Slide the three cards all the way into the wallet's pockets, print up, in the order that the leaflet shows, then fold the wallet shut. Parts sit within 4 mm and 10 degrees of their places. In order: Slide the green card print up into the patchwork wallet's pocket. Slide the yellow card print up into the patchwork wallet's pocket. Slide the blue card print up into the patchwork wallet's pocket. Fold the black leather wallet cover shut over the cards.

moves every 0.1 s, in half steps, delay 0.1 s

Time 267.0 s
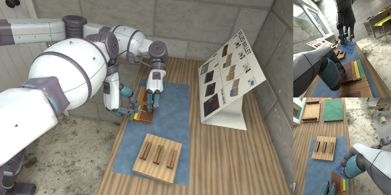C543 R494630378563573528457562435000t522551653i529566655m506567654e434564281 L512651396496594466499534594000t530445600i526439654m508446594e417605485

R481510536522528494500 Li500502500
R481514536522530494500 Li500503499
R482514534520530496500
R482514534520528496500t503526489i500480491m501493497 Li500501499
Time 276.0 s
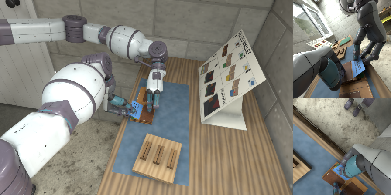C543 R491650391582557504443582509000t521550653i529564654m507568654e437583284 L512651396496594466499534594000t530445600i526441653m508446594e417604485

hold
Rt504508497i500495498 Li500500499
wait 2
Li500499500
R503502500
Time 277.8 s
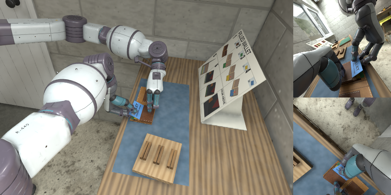C543 R492650391582557505443582508000t522550653i529565654m507568654e437584284 L512651396496594466499534594000t530446600i526440654m508446594e417605485

L500494500
L498488501
L490484504
L478484506
L468488506
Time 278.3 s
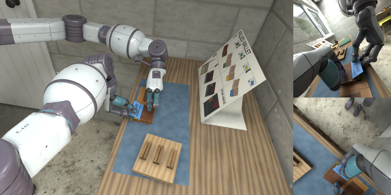C543 R492650391582557505443582508000t522550653i529565654m507568654e437584284 L511648396496594466499534594000t530446600i526440654m508446594e416604487

L466492506
L467500508
L471502507
L480510504
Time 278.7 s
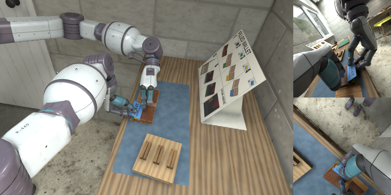C543 R492650391582557505443582508000t522550653i529565654m507568654e437584284 L504647398497594466499534594000t530446600i526440654m508446594e411604493

L491512502
L498512501
L500506500
hold
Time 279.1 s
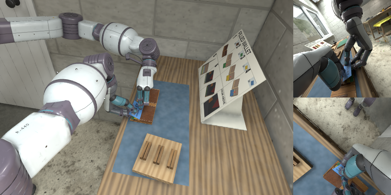C543 R492651391582557505443582508000t522550653i529565654m507568654e437584284 L502649398496594466499534594000t530446600i526440654m508446594e410605493

L500502500
hold
hold
hold
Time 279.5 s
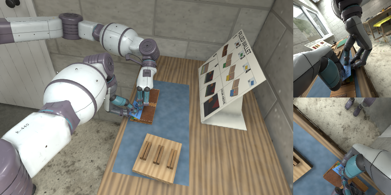C543 R492650391582557505443582508000t522550653i529565654m507568654e437584284 L502649398496594466499534594000t530446600i526440654m508446594e410605493

Rt502506498i500496499
Rt501502499i500499499m500499499 L500502500
R503498500t500499500i500501500m500501500
hold
R497498500t500499500i500501500m500501500 L497502500
R494500500t500499500m500501500 Le500494503
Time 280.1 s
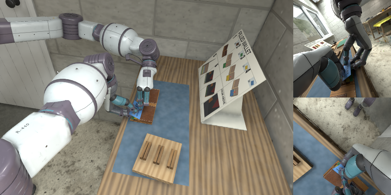C543 R492650391582557505443582508000t522548653i529567655m507569654e437584284 L502650398496594466499534594000t530446600i526440654m508446594e410605494

R490500501t500498500i500502500m500502500
R489500502m500502500
R487500503m500502500
R489500502m500502500 L500502500
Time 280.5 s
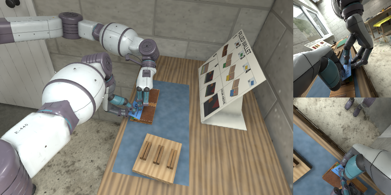C543 R490650391582557505443582508002t522547653i529569655m507570654e437584284 L502650398496594466499534594000t530446600i526440654m508446594e410604494

R489500502 L500504500
R489500502m500502501 Li500501500
R487502503m500502501e500494500
R486502502i500499499 L501504502
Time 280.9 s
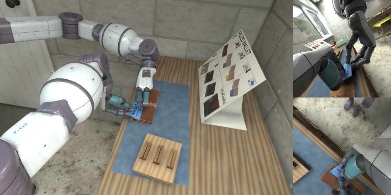C543 R488650391582557505443582508003t522547653i530569655m507571654e437583284 L502650398496594466499534594000t530445600i526440654m508446594e410605494

R489500502i500498499
R491500502 L503504500i500502499
R490498504m500498500 L502504499
R487500503i500501500 L500504500i500501500
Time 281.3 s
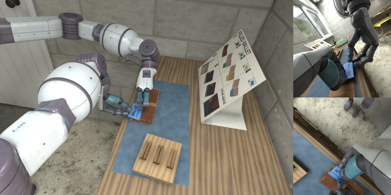C543 R485650392582557505443582508003t522547653i529568654m507572655e437583284 L502651398496594466499534594000t530445600i526442653m508446594e410605494

R487500503t500499500i500503500
R490500504 L500500500i500499501
R493500501m499500500
R496502501 L502502499
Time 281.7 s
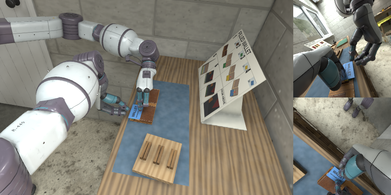C543 R483650393582557505443582508004t522546653i530570654m506570655e437583284 L502651398496594466499534594000t530445600i526440654m508446594e410605494

R497502500 L502500499
L504500499
hold
hold
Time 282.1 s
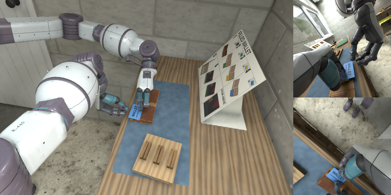C543 R483650393582557505443582508004t522546653i530571654m506570655e437583284 L503651398496594466499534594000t530446600i526440654m508446594e410605493

L502500499
hold
L502500499
L502500499
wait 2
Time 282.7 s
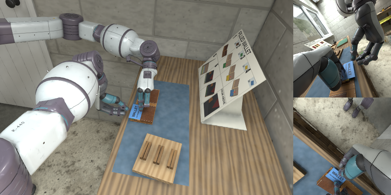C543 R483650393582557505443582508004t522546653i530571654m506570655e437583284 L503651398496594466499534594000t530446600i526440654m508446594e411605493

hold
Rt505501500i501506502m500502500 Li499500500
Rt533515496i502532504m499519506
Rt555535481i505570492m499554506
Rt553553462i506592471m500587491
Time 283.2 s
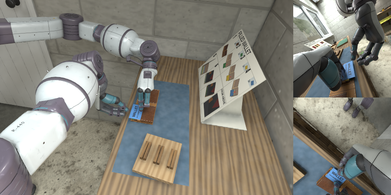C543 R483650393582557505443582508008t545553652i531581656m505583659e437582284 L503651398496594466499534594000t530446600i526440654m508446594e411605493

Rt524560450i506586469m500596471 Li500501500
Rt494549457i504544470m502560470
Rt487527477i501514486
Rt491508494i499501499m501504497
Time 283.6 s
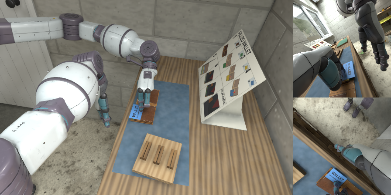C543 R483651393582557505443582508035t580621597i537673624m506682634e437583284 L503651398496594466499534594000t530445600i526440654m508446594e411605493

Rt499492507i492473523m499479514 Li500501500
Rt494475515i488433536m499414520
Rt482459514i490402526m501381479
Rt466449502i496422508m503407444
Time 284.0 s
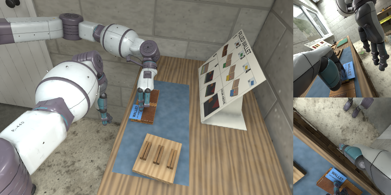C543 R483650393582557505443582508000t571609607i526625655m505620655e437583284 L503651398496594466499534594000t530445600i526440654m508446594e411605493

Rt465455494m502462446
Rt477472492m501493476
Rt489490495i501493498m501499493
Rt495498496i501494499
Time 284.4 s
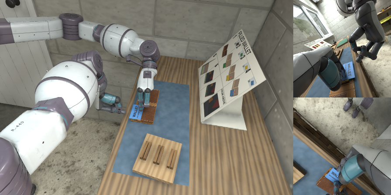C543 R483650393582557505443582508000t535556605i525567656m508555595e437583284 L503651398496594466499534594000t530446600i526440654m508446594e411605493

R500500503t498499498i501495499 L500496500
R500500506500500497500t498499498i501496499 L498490501
R501500510500500494500t498499498i499500500 L504486502
R499502514499502493500t498500498i500498499 L516486500
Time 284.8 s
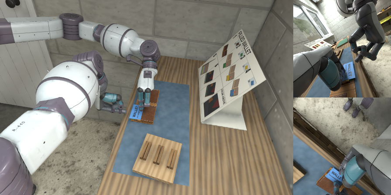C543 R483650393583556505444582508000t531554602i526562654m509555593e437583285 L503650398496594466499534594000t530446600i526440654m508446594e411605493

R502504517498502491500 L527490495
R503504519499502490500 L533496492
R507504517501500492500t500500499i500499500 L534500494e523494472
R508506515500500494500i500500501 L533504495
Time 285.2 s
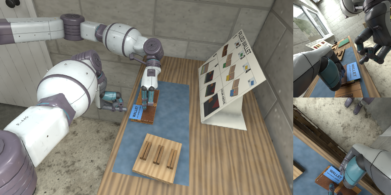C543 R484651397586551503449586508000t529555600i526560653m509555593e438583289 L508648397496594466499534594000t530446600i526440654m508446594e415604488

R508506509 L526506496
R504506507499500498500 L516512497
R504502505 L507512499
L503508500
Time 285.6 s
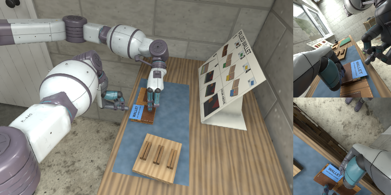C543 R485652399587549503451587508000t529554600i526560654m509555593e438584291 L513650396496594466499534594000t530446600i526440654m508446594e418605484

L500504500
hold
L499502498
hold
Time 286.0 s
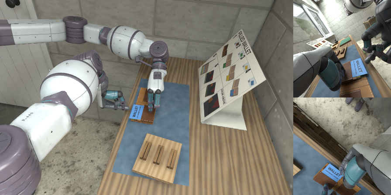C543 R485652399587549503451587508000t529554600i526560654m509555593e438584291 L513651396496594466499534594000t530446600i526440654m508446594e418605484

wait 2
R502502499
R503502497
R506502498
R507502499
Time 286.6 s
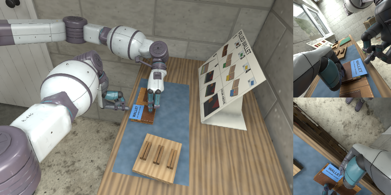C543 R486652398587549503451587508000t529554600i526560654m509555593e438584291 L513651396496594466499534594000t530446600i526440654m508446594e418605484

R507502499
R509500498
R509498498
R509498498
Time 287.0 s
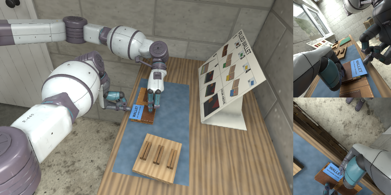C543 R487652398587549503451587508000t529554600i526560654m509555593e438584291 L513651396496594466499534594000t530446600i526440654m508446594e418605484

R507500499
R507500499
R507500499
R509498498e500492500
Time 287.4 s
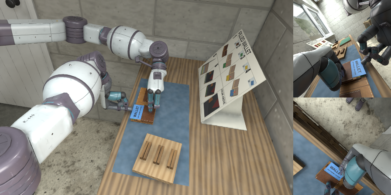C543 R489652398587549503451587508000t529554600i526560654m509555593e438584291 L513651396496594466499534594000t530446600i526440654m508446594e418605484

R511498498
R511498498
R510500499
R511500498
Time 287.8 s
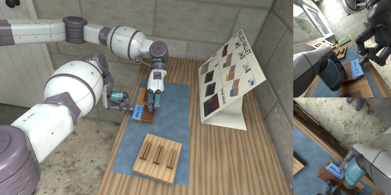C543 R491652397587549503451587508000t529554600i526560654m509555593e438583291 L513651396496594466499534594000t530446600i526440654m508446594e418605484

R510498499
R509498498
R509500498
R511500498
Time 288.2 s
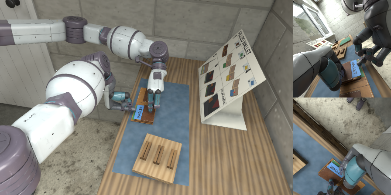C543 R493651397587549503451587508000t529554600i526560654m509555593e438583291 L513651396496594466499534594000t530446600i526440654m508446594e418605484

R510500499
R510500499
R509500498
R509498498
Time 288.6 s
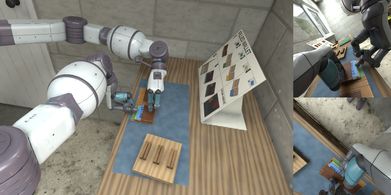C543 R495651397587549503451587508000t529554600i526560654m509555593e438584291 L513651396496594466499534594000t530446600i526440654m508446594e418605484

R509500498
R508502501
R506502500m499500500
R504502499
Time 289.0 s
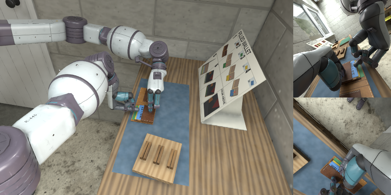C543 R496651397587549503451587508000t529554600i526560654m509554593e438584291 L513651396496594466499534594000t530446600i526440654m508446594e418605484

hold
hold
hold
R500500500500500503500
R497498500500500506500
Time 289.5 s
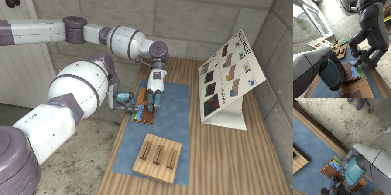C543 R497651396587550503450586508000t529554600i526560654m508554593e438584291 L513651396496594466499534594000t530446600i526440654m508446594e418605484

R494498500502500509500m501501500
R493496501504500510500m501500500
R493498501502500511500
R494498502502500511500
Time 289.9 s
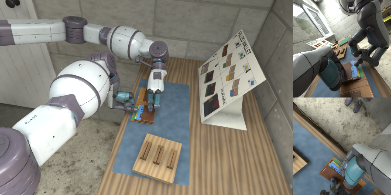C543 R495651396583556504444582509000t529554600i526560654m509554593e438584290 L513651396496594466499534594000t530446600i526440654m508446594e418605484

R496502501501500510500
R497502500501500507500
R500502500501500504500
R502502499
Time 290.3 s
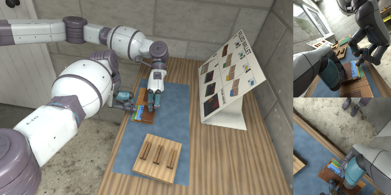C543 R494651397580560504440579510000t529554600i526560654m509554593e438585290 L513651396496594466499534594000t530446600i526440654m508446594e418605484

R504502499
R506500500
R506500500
R504500499
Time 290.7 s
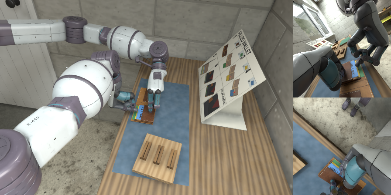C543 R495651397580560504439579510000t529554600i526560654m509554593e438585290 L513651396496594466499534594000t530446600i526440654m508446594e418605484

R506500498
R507500499
R507500499
R506500500
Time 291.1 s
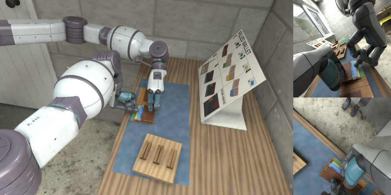C543 R496651396580560504439579510000t529554600i526560654m509554593e438586290 L513651396496594466499534594000t530446600i526440654m508446594e418605484

R504500499
R503500500
Li500501499
hold
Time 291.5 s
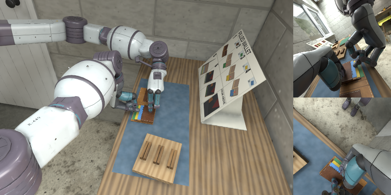C543 R497651396580560504439579510000t529554600i526560654m509554593e438586291 L513651396496594466499534594000t530446600i526441653m508446594e418605484

hold
R502500499 Li500499500
R504500499
R504500499
R503500500
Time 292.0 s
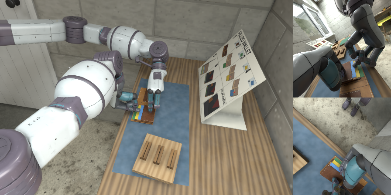C543 R498651396580560504439579510000t529554600i526560654m509554593e438586291 L513651396496594466499534594000t530446600i526441653m508446594e418605484

R503500500 Li500498500
R504498499
hold
R503500500i500499500 Li499498500
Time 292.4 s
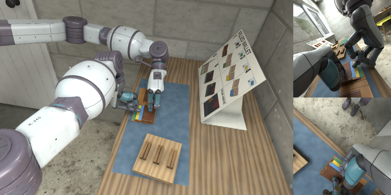C543 R498651396580560504439579510000t529554600i526560654m509554593e438586291 L513651396496594466499534594000t530446600i526441653m508446594e418605484

Li499497500
hold
Li499496501
hold
hold
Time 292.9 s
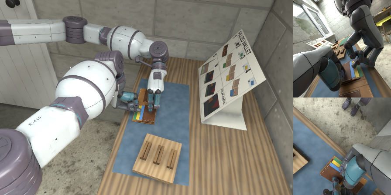C543 R498651396580560504440579510000t529554600i526559654m509554593e438586291 L513651396496594466499534594000t530446600i526439654m508446594e418605484

R498498501 L502492499i499496500
R498496501 L500484500500500497500
R497492500 L500480503501504492500i500498501
R497492500 L498482510503508482500i500499500e490488516
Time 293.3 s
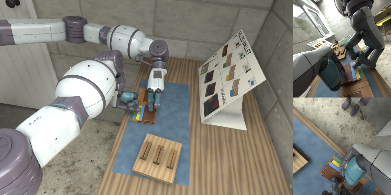C543 R498651396580560504439579510000t529554600i526559654m509554593e438585291 L513648396498594466501534594000t530446600i526439654m508446594e417605485

R497490497e500486500 L494484521503510473500i500501500
R500490494 L492486534504512468500
R503488492 L489490545504512468500i500502500
R505494490 L490494552504512468500
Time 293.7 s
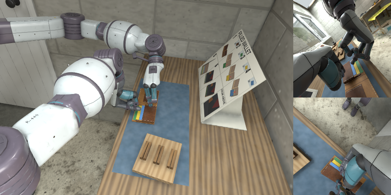C543 R498648395580560504440579510000t529554600i526559654m509554593e438583290 L512645402516593468515530594000t530445600i526439654m508446594e412603492

R506496489 L488498553504514468500e462500544
R508496488 L487498549504514468500
R508496488 L487500543504514468500
R508494488 L487500540505512466500
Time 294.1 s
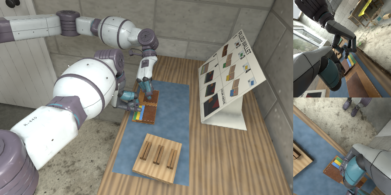C543 R500647393580560505440579510000t529554600i526559654m509554593e438583288 L511645412534588468530522593000t530446600i526440654m508446594e404604500

R508498488 L486504539505512466500
R508500488 L486504539504512468500
R508502488 L486506536505514469500e460504533
R508502488 L486508536504514468500
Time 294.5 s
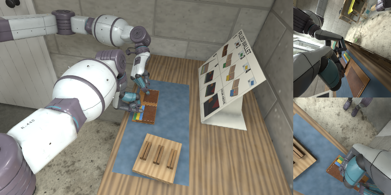C543 R501647390580560504439579510000t529554600i526559654m509554593e438583286 L509645420551579467542511590000t530446600i526440654m508446594e395606508

R508502488 L485510534504514468500
R508500488 L485512534504512468500
R508504488 L485512534505512466500
R506506489 L484516536505512466500e454506527
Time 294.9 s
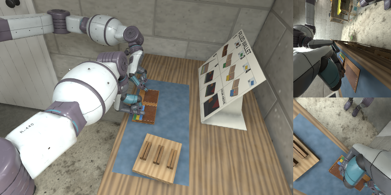C543 R503648388580560505440579510000t530554600i526559654m509554593e437584284 L507647427566566464551497586000t530446600i526440654m508446594e386608514

R505508493 L485518532503512470500
R505508496 L488524526503510476500
R502508499 L492526515501506486500
R502506499 L498520507502504493500
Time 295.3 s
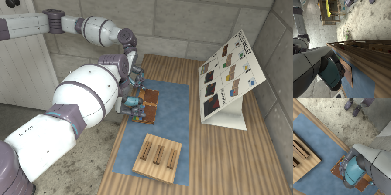C543 R503649387580560504439579510000t530554600i526559654m509554593e437584284 L504651432573555460555486582000t530446600i526440654m508446594e379610518

R500504500 L500514500
R500506500 L502510499500500500500
R500504500 L500508500
R500504500 L501506502
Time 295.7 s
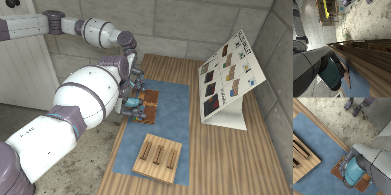C543 R503650387580560504439579510000t530554600i526559654m509554593e437585284 L505653432574554460556485582000t530446600i526440654m508446594e379611517

hold
L500504500
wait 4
L498506501
L496506501
L493506501
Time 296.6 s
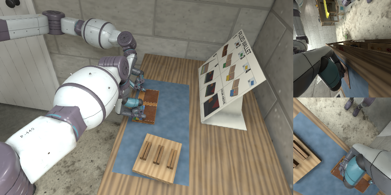C543 R503650386580560504440579510000t529554600i526559653m509554593e437585284 L504653432574554459556485582000t530446600i526440654m508446594e379611517

L492506499
L489506499
L486506499
L483506499
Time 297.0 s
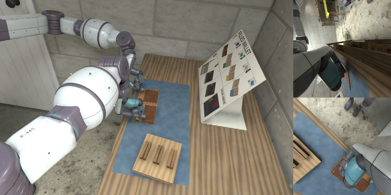C543 R503650386580560504440579510000t530554600i526559653m509554593e437585284 L502653432574554460555485582000t530446600i526441653m508446594e377611518

L480506499
L482504497
L483504496
L485504498i500499500e490490506
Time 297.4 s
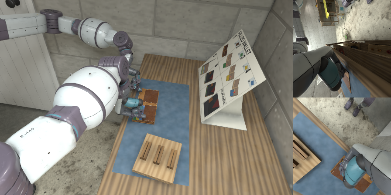C543 R503650387580560504440579510000t530554600i526559653m509554593e437585284 L499653432574554460555485582000t530446600i526441653m508446594e375611520

L483504499
L482504497
L483504496i500498501
L486500496
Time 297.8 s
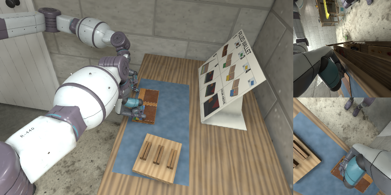C543 R503651387580560504439579510000t529554600i526559653m509554593e437585284 L496654431574554460556485582000t530446600i526441654m508446594e372609521

L487500498i500499500
L489500496
L490500498i500501500
L490500498i500499500
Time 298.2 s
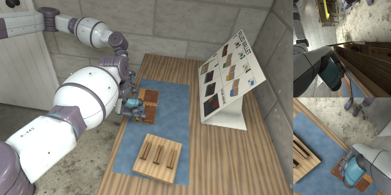C543 R503650387580560504440579510000t530554600i526559653m509554593e437585284 L493654431574554460556485582000t530446600i526441654m508446594e371609522

L493500498i499500500
L496500498i500501500
Li500501500
hold
hold
